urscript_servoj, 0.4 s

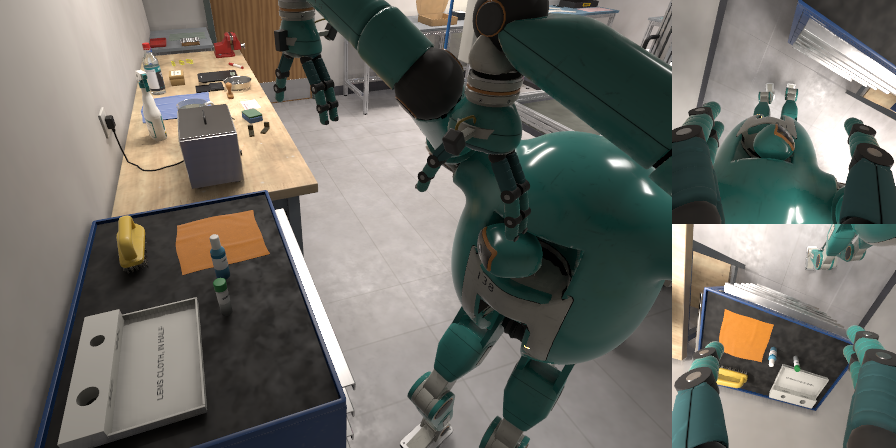R joints 138 11 82 94 49 115 -1, 290 -414 351, 0 0 -100, 0 100 0, 126, tips 0 -75 146, 12 74 147, -12 74 147. L joints 128 32 -56 87 -57 111 5, 300 -45 310, 0 0 -100, 0 -100 0, 126, tips 0 75 145, 12 -74 147, -12 -74 147. Torso joints 480. Base. Camera 745 172 619, -54 -59 -60, -73 68 -1
servoj([2.4100, 0.1856, 1.4271, 1.6391, 0.8550, 2.0064, -0.0130]) # right
rq_move(0) # right
set_thumb([0.000, -0.075, 0.146]) # right
set_index([0.012, 0.074, 0.147]) # right
set_middle([-0.012, 0.074, 0.147]) # right
servoj([2.2394, 0.5617, -0.9860, 1.5125, -0.9984, 1.9317, 0.0814]) # left
rq_move(0) # left
set_thumb([0.000, 0.075, 0.145]) # left
set_index([0.012, -0.074, 0.147]) # left
set_middle([-0.012, -0.074, 0.147]) # left
set_torso([0.480])
set_base([0.000, 0.000, 0.0000])

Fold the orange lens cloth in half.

servoj([2.4107, 0.1893, 1.4276, 1.6371, 0.8552, 2.0064, -0.0138]) # right
servoj([2.2420, 0.5583, -0.9869, 1.5083, -0.9988, 1.9329, 0.0811]) # left
set_base([0.014, -0.047, -0.0288])
